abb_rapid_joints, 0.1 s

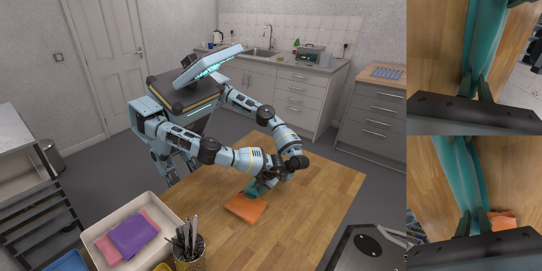R joints 103 -11 -100 35 104 -92 -48, 520 35 801, -37 -3 -93, 93 6 -37, 18. L joints 104 10 -114 38 123 -101 -62, 513 173 786, -65 -4 -76, -76 -5 65, 16. Torso joints 414. Base. Camera 917 -710 1651, -61 58 -54, 71 70 -4
T_ROB_R: MoveAbsJ [103.2,-11.3,-100.1,35.0,103.6,-91.5,-47.8], vmax, fine, tool0;
T_ROB_R: g_MoveTo 18.1;
T_ROB_L: MoveAbsJ [104.1,10.5,-113.7,38.3,123.4,-100.6,-61.6], vmax, fine, tool0;
T_ROB_L: g_MoveTo 16.2;
Set_torso [414.4];
Set_base [0.0,0.0,0.0];

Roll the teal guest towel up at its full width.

T_ROB_R: MoveAbsJ [104.0,-8.9,-100.5,40.8,102.0,-88.5,-44.5], vmax, fine, tool0;
T_ROB_R: g_MoveTo 33.2;
T_ROB_L: MoveAbsJ [107.1,15.6,-113.6,50.5,120.6,-92.6,-56.0], vmax, fine, tool0;
T_ROB_L: g_MoveTo 33.5;
Set_base [-0.1,0.0,0.0];
